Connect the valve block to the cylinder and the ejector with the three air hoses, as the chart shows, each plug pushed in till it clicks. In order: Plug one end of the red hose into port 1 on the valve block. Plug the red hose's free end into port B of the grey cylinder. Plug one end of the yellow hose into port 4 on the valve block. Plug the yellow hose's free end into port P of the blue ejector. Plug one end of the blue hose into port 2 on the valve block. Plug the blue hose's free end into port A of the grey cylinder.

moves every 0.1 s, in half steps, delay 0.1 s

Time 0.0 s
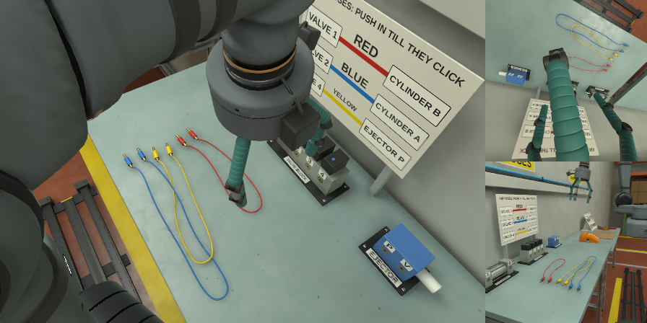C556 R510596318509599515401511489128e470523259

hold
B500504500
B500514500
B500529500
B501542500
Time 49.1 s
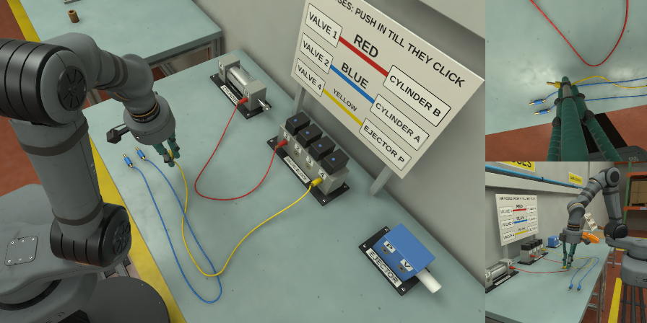C556 R461677373513599510589493455016e442566322

R600482434506532484500
R602488437503532486500
R605492437499532488500
R603492438495532489500
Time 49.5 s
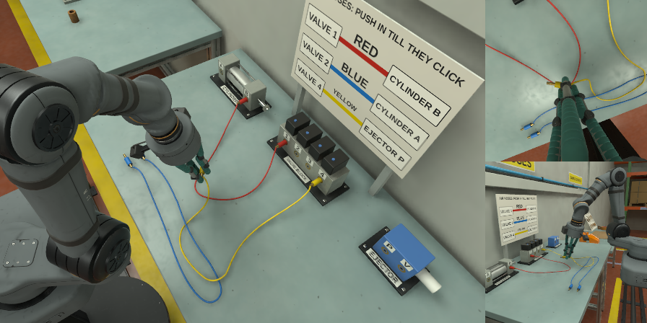C556 R482673359526596511575487436016e444565309

R602492437492532488500
R601496435489534488500
R601500435485534489500e547514519
R605502437484534487500
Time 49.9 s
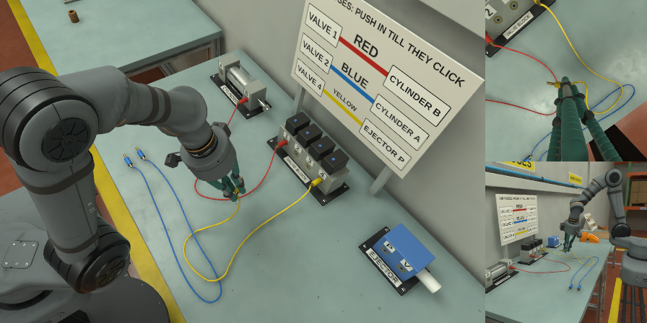C556 R504672345534594500557479421016e450566310

R606502439484532487500
R605504437484532487500
R602506437483532485500
R601510438483530485500
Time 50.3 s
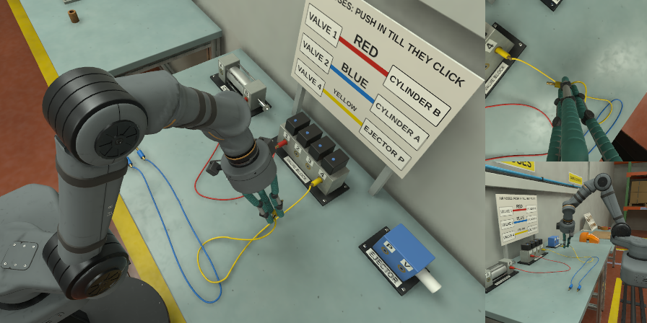C556 R529673330538590477531465412016e466573317

R601512438481528484500
R601516438481528484500
R601520438481528484500
R601524445481526484500
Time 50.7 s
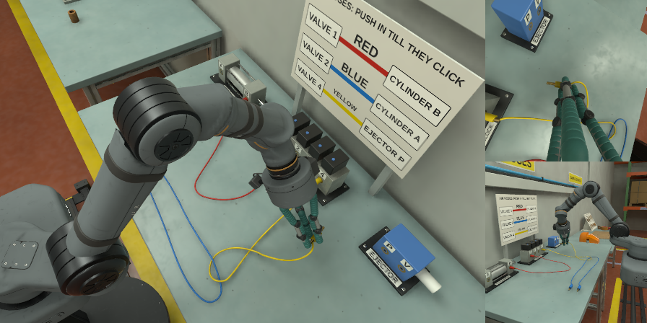C556 R548675318539583460510453412016e478580321

R595524459483522483500
R581520476487518485500
R565516489492512488500
R544512501494506492500
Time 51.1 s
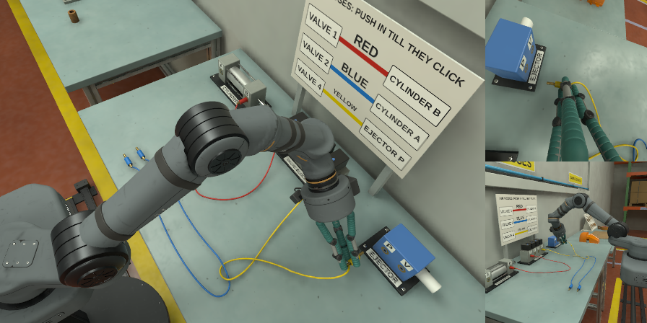C556 R569680308538573443488443419016e495599327

R528508505
R518506509501500497500
R515504507501502497500
R509502506
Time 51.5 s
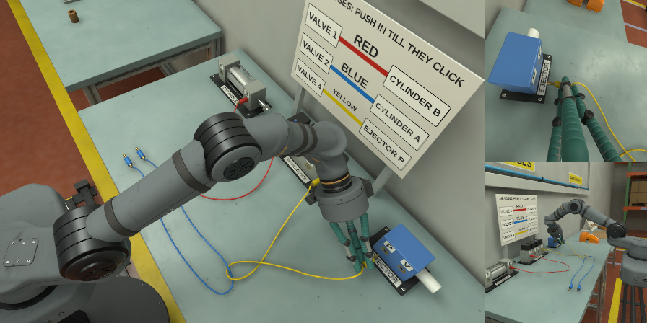C556 R575682308539571441485442420016e498604329

hold
hold
R500500500
hold
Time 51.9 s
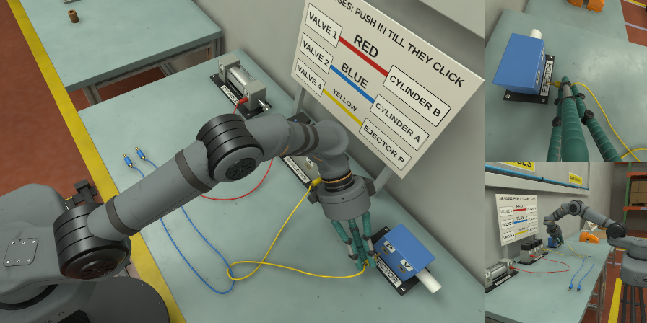C556 R576682309539571441484442420016e498605330

hold
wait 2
R507500503
R513502508500498500500
R513502508
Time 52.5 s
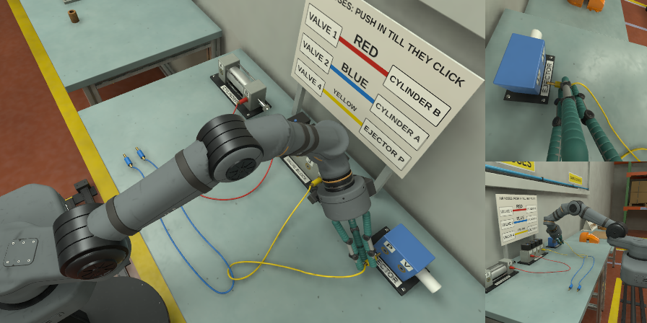C556 R576682309539571441483442420016e499606330

R510500508
R511498505
R511502505
R510502508
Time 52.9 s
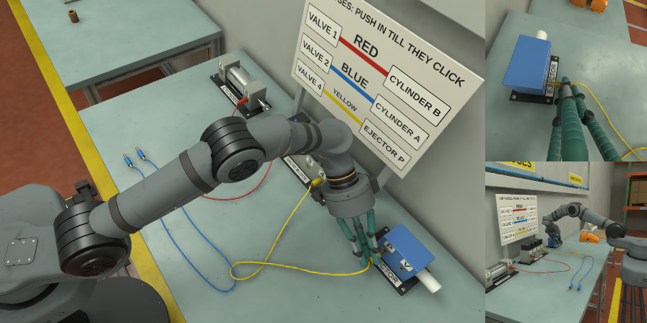C556 R579682311540571441484442420016e500609332

R510500508
hold
R505502504
hold
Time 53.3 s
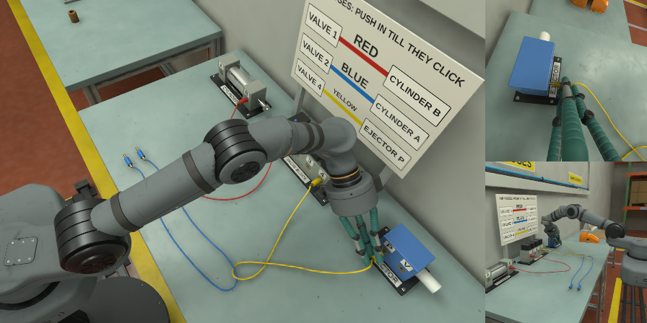C556 R580682312539571441484442420016e501611332

hold
R510500508
R518500512
R522500514
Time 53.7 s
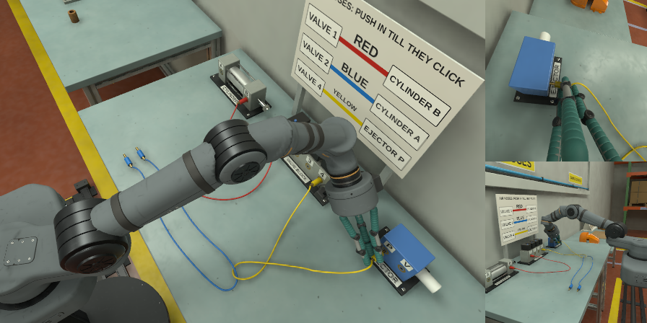C556 R581682312539571441484442420016e501612333

R521500512
R522500514
R522500514
hold
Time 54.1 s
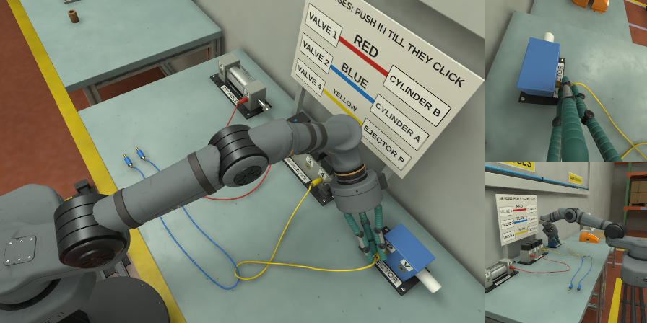C556 R583682314538571441484442420016e503617335

hold
hold
R513502508
R509502506
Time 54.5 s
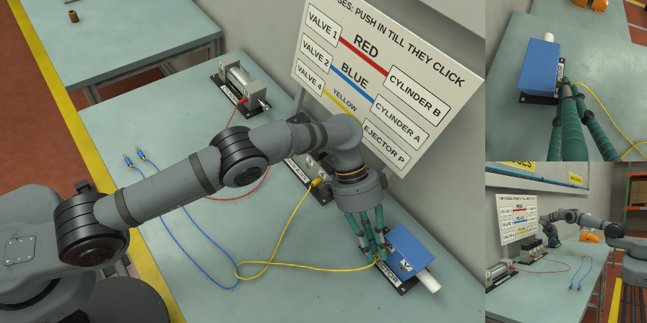C556 R583682314537571440484442420016e503619335

R504502502
R501500502
R500500500
hold
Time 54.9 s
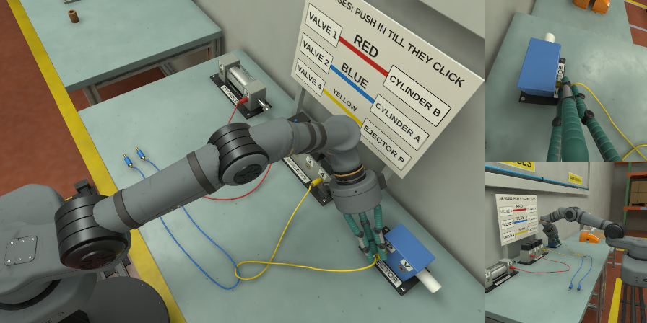C556 R583682314539571441484442420016e502615334

hold
R500500500500500500517
hold
hold
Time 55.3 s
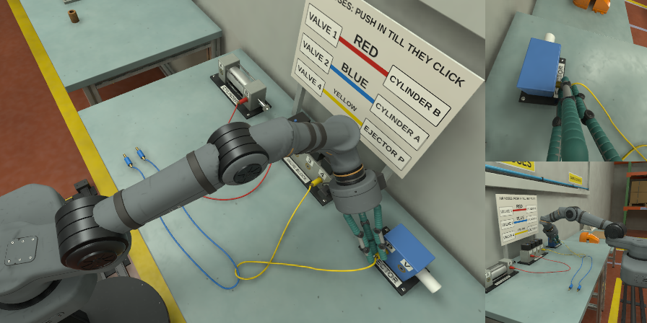C556 R583682313540571441484442420019e502614334

hold
R500500500
hold
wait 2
R491492504501500502500
